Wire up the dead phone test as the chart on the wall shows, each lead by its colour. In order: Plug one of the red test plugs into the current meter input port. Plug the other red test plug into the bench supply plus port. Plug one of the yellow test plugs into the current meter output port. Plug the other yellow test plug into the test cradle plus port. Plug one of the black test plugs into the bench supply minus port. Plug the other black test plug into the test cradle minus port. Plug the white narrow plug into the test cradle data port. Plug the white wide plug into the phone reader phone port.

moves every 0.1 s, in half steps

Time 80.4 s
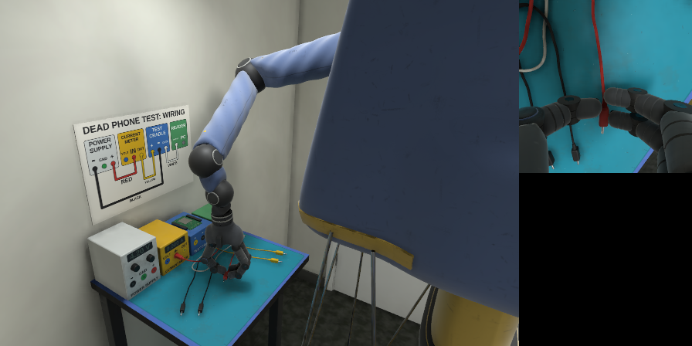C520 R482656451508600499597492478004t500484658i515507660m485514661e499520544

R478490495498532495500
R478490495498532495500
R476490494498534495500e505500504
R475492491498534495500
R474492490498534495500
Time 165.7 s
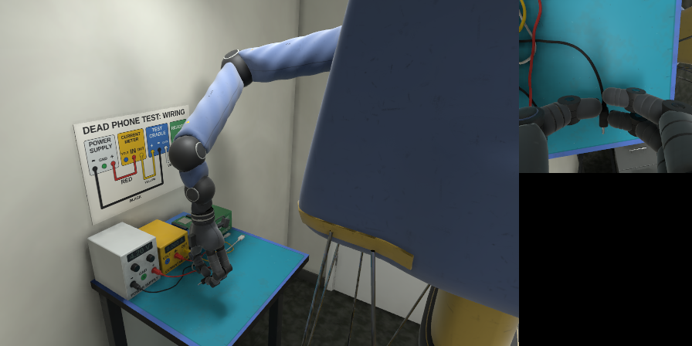C520 R473647436508600494570490429003t500484659i515506660m485514661e488513533

R514482533495530496500e542492552
R514484537495530496500
R513484539495532496500
R514486541495532496500
R513490543495532496500
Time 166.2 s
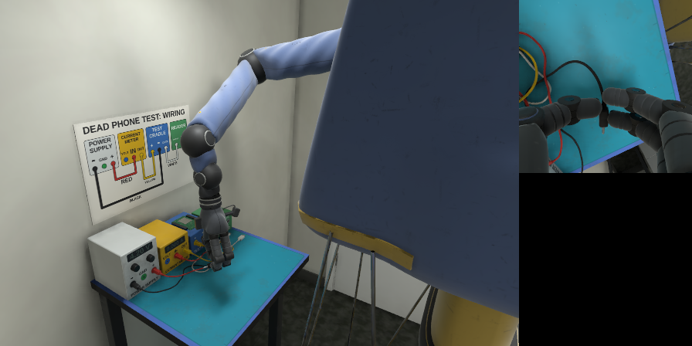C520 R476644447508599487546485413003t500484659i515506660m485514661e501512548

R513490545495532496500
R514490546495532498500
R513492545495532498500e570496553
R508494545495532498500
R503496547495532498500
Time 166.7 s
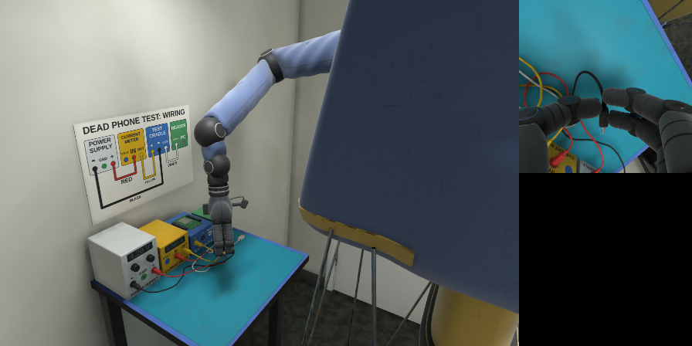C520 R479642460506598480518479404003t500484659i515506660m485514661e518512562

R503500547494532499500
R500500548496530500500
R499504546496530500500
R496506542496530500500
R493506541496530500500
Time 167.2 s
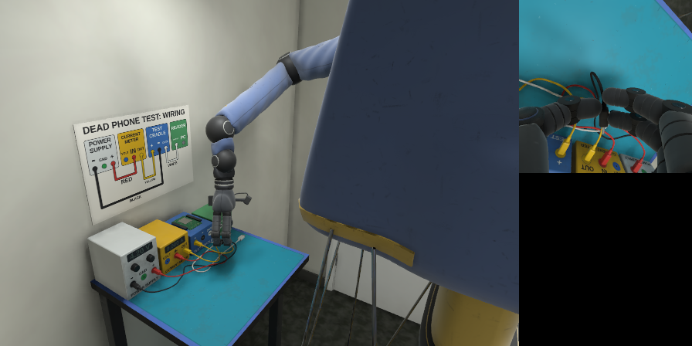C520 R478643473500597474490475404003t500484659i515506660m485514661e536514572

R488506541495530502500e557506525
R487508538495528502500
R486512535495528502500
R483512532495526502500
R484516526495526502500
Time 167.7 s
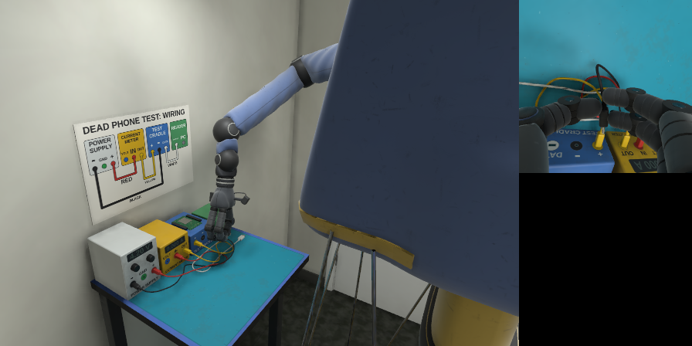C520 R474647483492595470466469411003t500484659i515506660m485514661e548517577

R486516522497524503500
R485516519497524503500
R484514517497522503500
R485514513497520501500
R486514511497518501500e513510501
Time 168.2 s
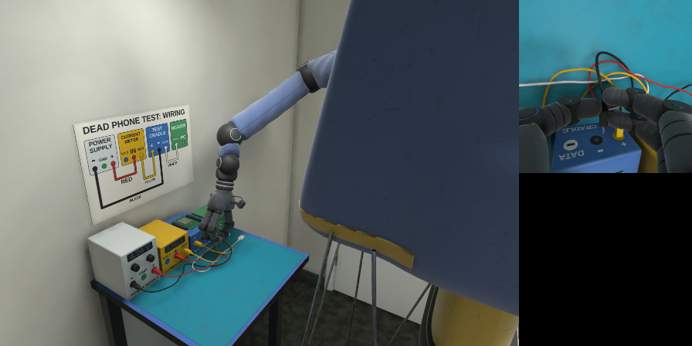C520 R469651488485594470449466421003t500484659i515506660m485514661e555522578

R487514509499512502500
R488512508
R491510505
R494506504
R497502501
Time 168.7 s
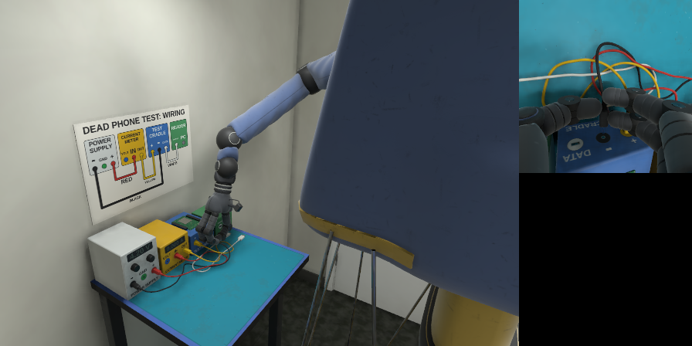C520 R467655491483594470446466423003t500484659i515506660m485514661e555523578

hold
hold
hold
R499498497
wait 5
R501500498504502506500
R499500497507504510500
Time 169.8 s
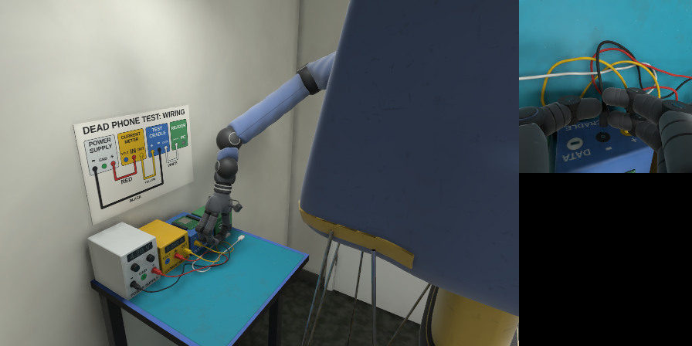C520 R466655491482594470446466423003t500484659i515505660m485514661e556524578

R499498497
R496496498501502503500
hold
hold
hold
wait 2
